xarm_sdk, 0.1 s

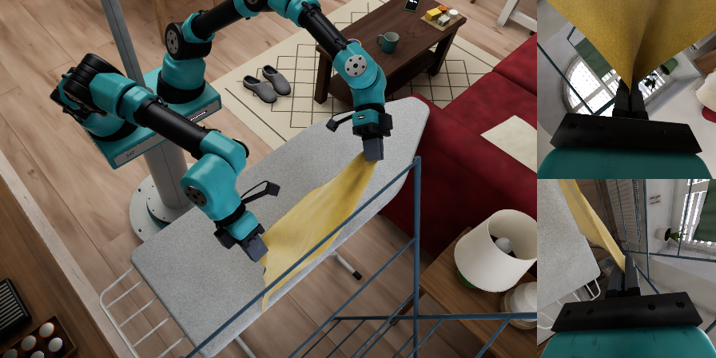R 873 -145 1182, 63 13 -77, 77 4 64, 2. L 857 224 1186, 74 -52 -42, 14 73 -67, 2. Camera 1168 -358 2008, -43 35 -83, 63 78 0
right.set_servo_cartesian([872.7, -145.0, 1181.8, 140.3, -4.3, 96.3])
right.set_gripper_position(17)
left.set_servo_cartesian([856.6, 224.5, 1186.3, -122.5, 37.7, -146.6])
left.set_gripper_position(18)

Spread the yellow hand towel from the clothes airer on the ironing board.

right.set_servo_cartesian([874.1, -145.4, 1182.3, 140.0, -3.7, 96.4])
right.set_gripper_position(0)
left.set_servo_cartesian([858.1, 224.5, 1185.3, -122.3, 37.2, -146.0])
left.set_gripper_position(4)
